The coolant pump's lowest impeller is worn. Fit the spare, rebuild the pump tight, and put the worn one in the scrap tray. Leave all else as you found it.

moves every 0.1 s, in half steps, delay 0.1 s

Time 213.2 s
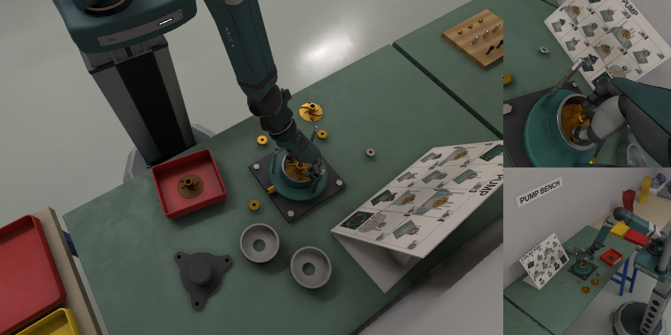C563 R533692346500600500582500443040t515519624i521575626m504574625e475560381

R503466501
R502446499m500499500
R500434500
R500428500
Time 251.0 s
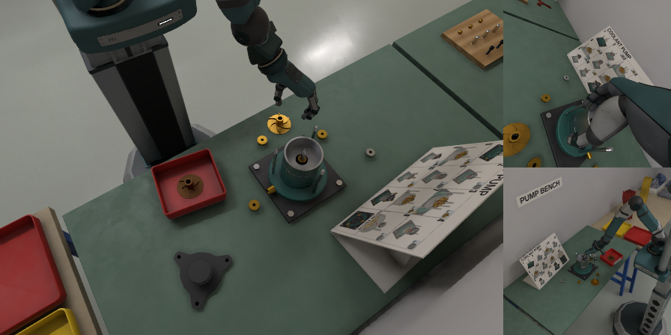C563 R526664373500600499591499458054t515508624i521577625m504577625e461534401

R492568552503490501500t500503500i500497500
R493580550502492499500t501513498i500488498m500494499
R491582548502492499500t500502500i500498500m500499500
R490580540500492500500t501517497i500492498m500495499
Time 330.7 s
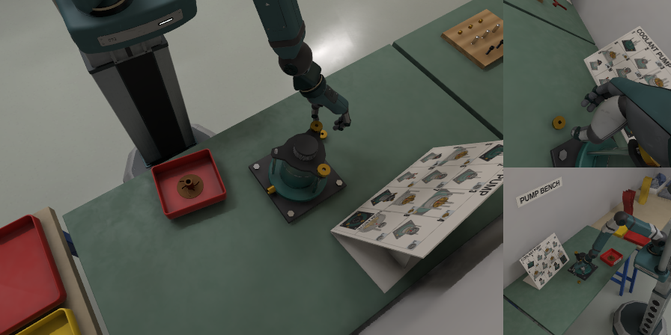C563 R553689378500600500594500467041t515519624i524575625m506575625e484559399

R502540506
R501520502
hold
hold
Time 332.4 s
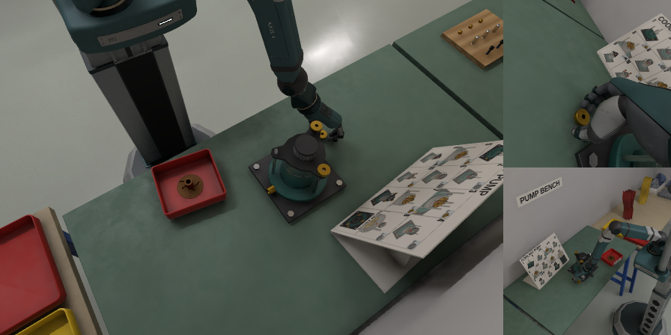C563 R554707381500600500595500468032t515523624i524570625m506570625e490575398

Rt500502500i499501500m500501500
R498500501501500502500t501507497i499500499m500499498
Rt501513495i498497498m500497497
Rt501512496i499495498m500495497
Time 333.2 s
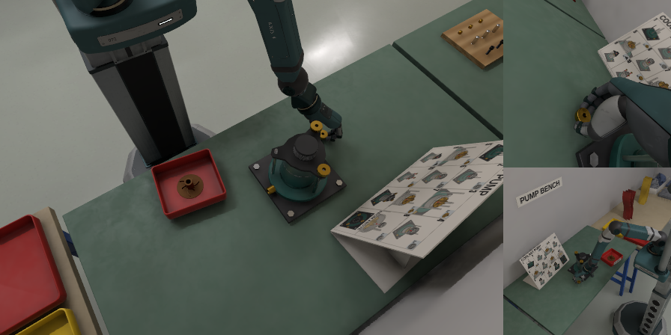C563 R553708381500600500595500468023t515529623i524567625m507567624e490575398

R498474501i499494499
R497452499
R497430497
R493414492499502498500
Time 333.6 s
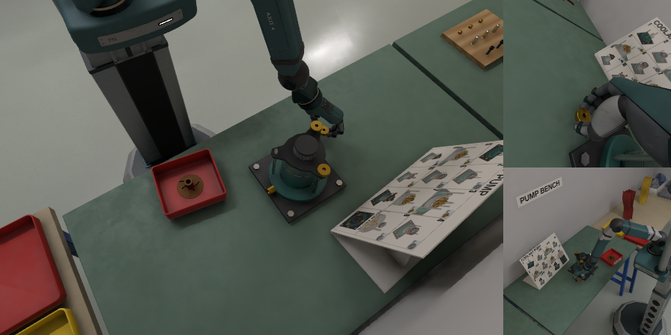C563 R553700381500600500595500468023t515529623i524567625m507567624e489570398

R484404487499504496500
R476400481499506496500
R470400477499506496500
R463406471498508494500
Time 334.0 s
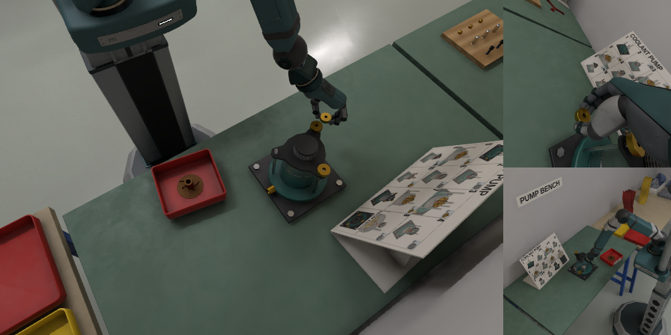C563 R549680377503600499594497465023t515529623i524567625m507567624e480554399

R455414461497510493500
R445426450496514491500
R431446443494516489500
R423464437493518488500
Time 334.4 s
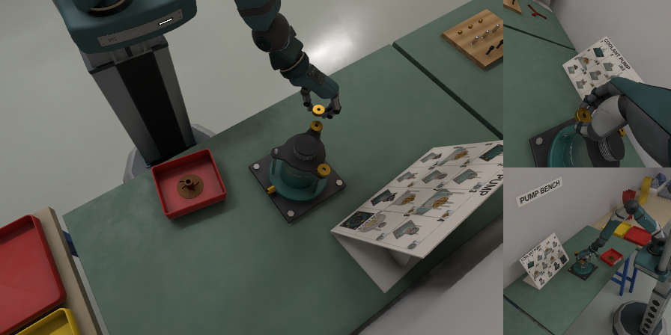C563 R539662369509599496590490457023t516529623i524567625m507567624e467539399

R419480434493520488500t500512497
R421488434491520488500
R428492435492520490500
R438504442493518492500
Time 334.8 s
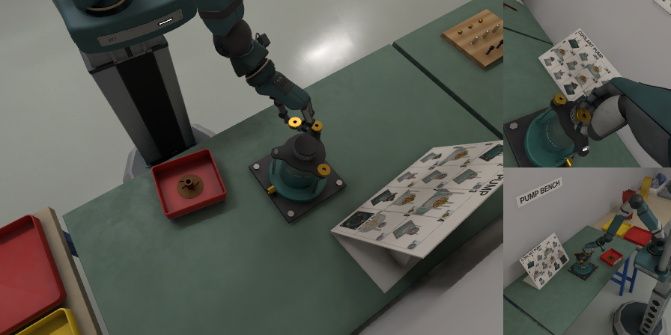C563 R523658355518598488581479446023t515529624i524567625m507567624e457533396

R446518452493516492500
R461530466493512494500
R482532481
R495524493
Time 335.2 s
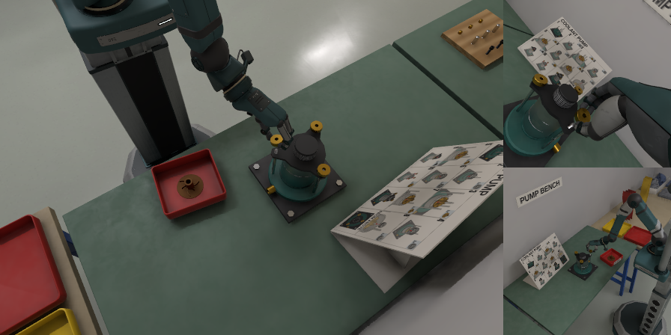C563 R514662347522596483574472439023t515529624i524567625m507567624e456535389

R499512498
hold
hold
hold
R498504501
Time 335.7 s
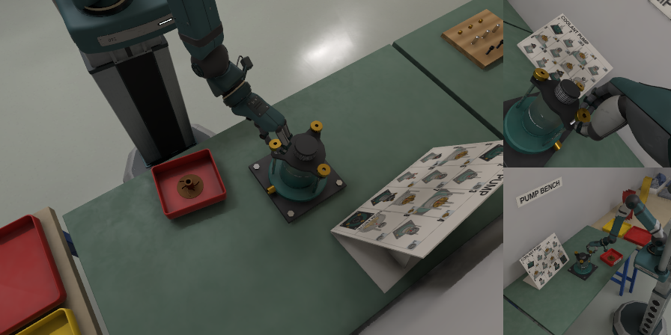C563 R514664346521596482574472439023t515529624i524567625m507567624e458538387

R499510503500500500500
R501512502
R503510501
R500508500
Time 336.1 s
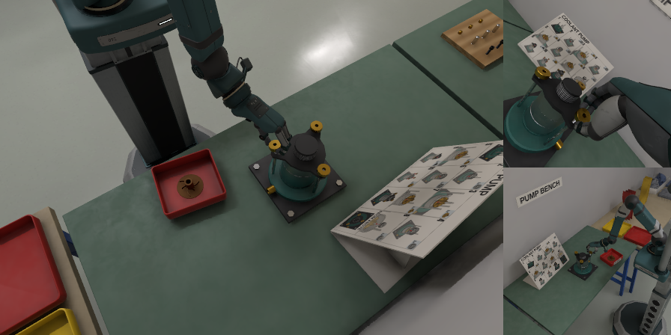C563 R514666346521596482574472439023t515529624i524567625m507567624e459539386

R500506500
R503504497
R507504495503500501500
R511502494511500511500
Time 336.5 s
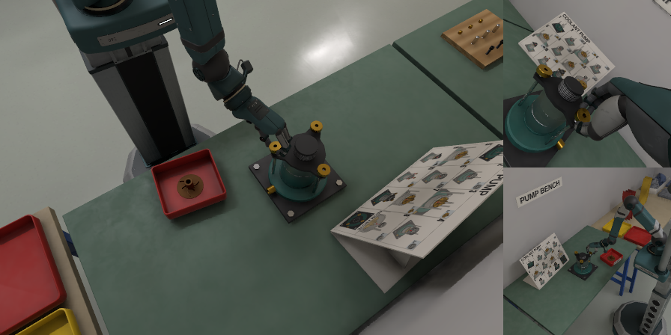C563 R514667346521596482574472439023t515529624i524567625m507567624e460540386

R512500491519500523500
R510500492523500528500
R508502493521500526500
R503502497513500517500
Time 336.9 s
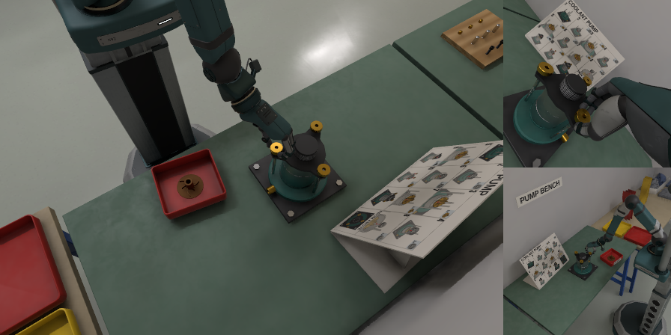C563 R515668346508600494577490437023t515528624i524566625m507566624e458539387

R500502500505500507500
hold
hold
Rt500507498i500498499m500498499
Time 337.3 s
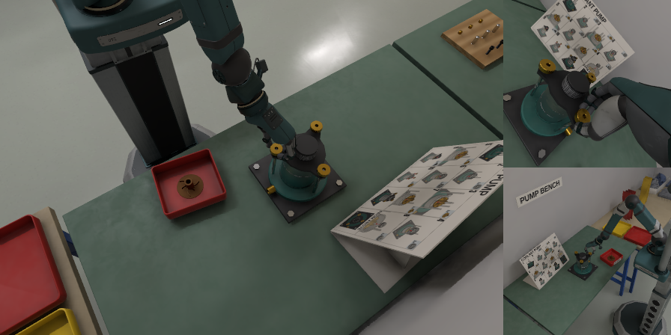C563 R515669345500600500577500437024t514527624i524566625m507566624e458538387

Rt500499500i500499500m500499500
Rt500498500i500502500m500502500
Rt500496500i500504500m500504500
Rt500492500i500509500m500509500
Rt501492500i500509500m500509500
hold
Rm500502500
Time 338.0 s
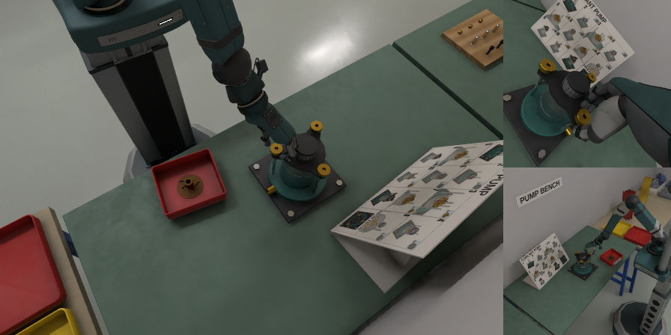C563 R515669346500600500577500437039t514520624i524574625m507574625e458538387

Rm500500501
Ri500500501
hold
R500498500
R500488500
R500474500
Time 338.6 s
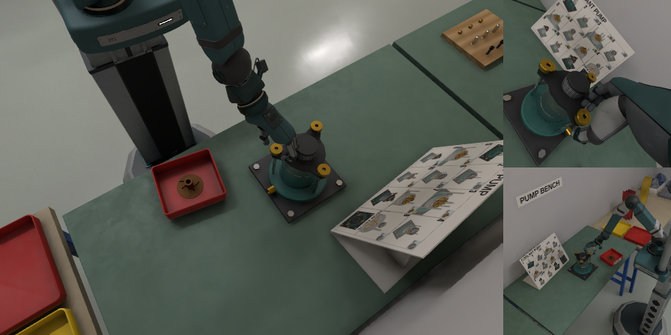C563 R515669345500600500577500437044t515517624i524576626m507576625e458538387

R500462496495488508500
R499458487487466522500
R502460478480444538500
R504468471477426545500
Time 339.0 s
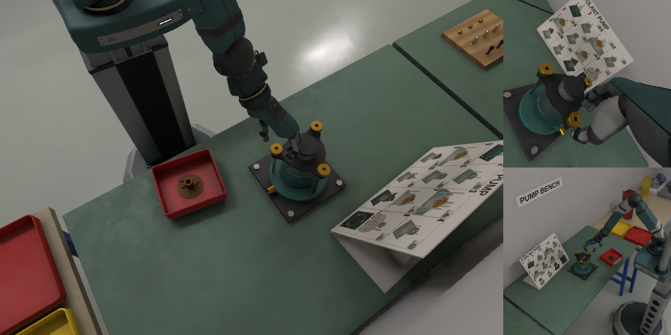C563 R515662344493600495584503446044t515517624i524576626m507576625e455534390

R510474464475416548500
R516478462478408549500
R522480462479406546500
R528484462482404543500
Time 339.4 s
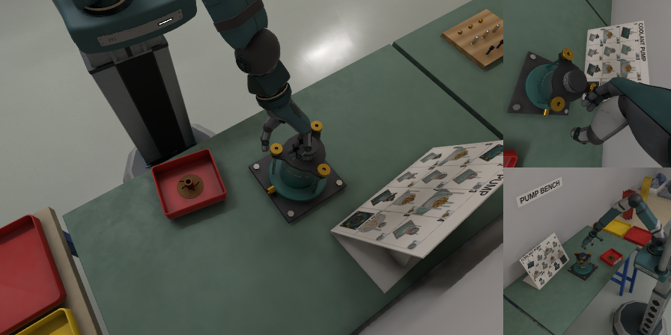C563 R516655336471589466595531500044t515517624i524576626m507576625e456535389

R533486464485402540500
R537490469488402537500
R542492471491400533500
R546494474495398532500
